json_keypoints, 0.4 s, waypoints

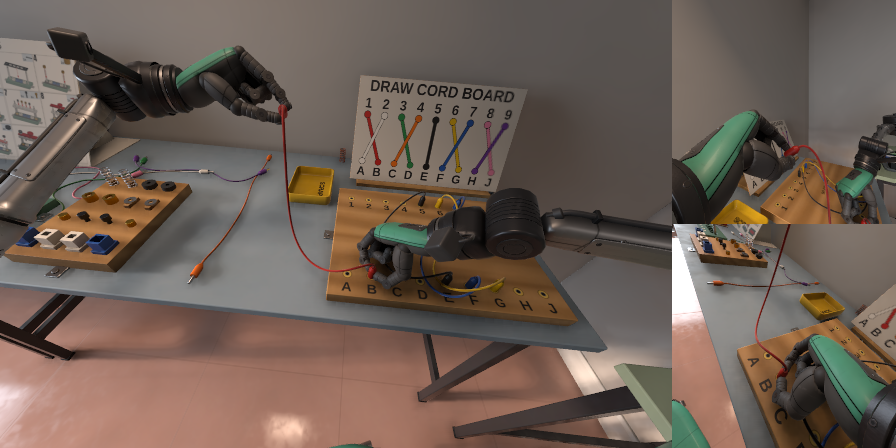R 424 -143 824, -11 30 -95, 92 40 2, 2, tips 19 33 107, 19 56 108, 7 45 62, -10 43 56, -22 42 51. L 583 -9 1052, -36 -81 -47, -46 59 -66, 2, tips 15 -34 124, 16 -56 126, 7 -45 63, -10 -43 56, -22 -42 51. Base. Camera 214 -18 1162, 70 -18 -69, -19 -98 6
{"right": {"points": [436.4, -178.8, 937.8, 413.4, -147.3, 823.7, 434.1, -138.4, 824.2], "thumb": [19.1, 33.0, 106.5], "index": [18.9, 55.6, 107.9], "middle": [6.7, 45.3, 62.4], "ring": [-10.5, 42.7, 55.7], "little": [-22.1, 42.2, 51.0]}, "left": {"points": [626.9, 87.3, 1107.9, 578.4, -3.0, 1044.6, 588.5, -16.0, 1059.1], "thumb": [15.5, -34.0, 124.4], "index": [15.9, -56.4, 125.9], "middle": [6.8, -45.4, 62.5], "ring": [-10.4, -42.7, 55.7], "little": [-22.1, -41.9, 50.6]}, "base": [0.0, 0.0, 0.000]}

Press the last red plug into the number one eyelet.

{"right": {"points": [436.9, -178.4, 933.0, 414.7, -146.2, 819.1, 433.1, -138.2, 819.5], "thumb": [19.9, 50.3, 95.9], "index": [23.4, 36.2, 94.5], "middle": [6.8, 44.5, 63.1], "ring": [-9.7, 42.2, 56.2], "little": [-21.5, 41.2, 51.7]}, "left": {"points": [628.1, 87.7, 1107.5, 580.0, -3.2, 1044.8, 589.2, -15.0, 1058.1], "thumb": [17.2, -45.8, 120.8], "index": [18.1, -44.6, 121.7], "middle": [6.8, -44.5, 63.2], "ring": [-9.7, -42.1, 56.0], "little": [-21.6, -41.9, 50.5]}, "base": [-0.1, -0.4, 0.000]}
